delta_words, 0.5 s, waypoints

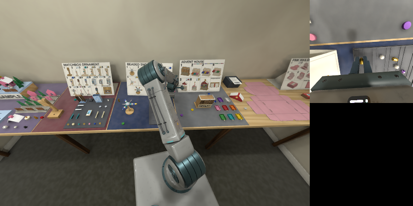R 127 669 629, -1 100 0, 6 0 -100, 12. Base. Camera 712, 0 75 66, 100 0 0

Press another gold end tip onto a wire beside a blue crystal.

R left 116 up 42 away 9 ccw 31 close 3 B500500500
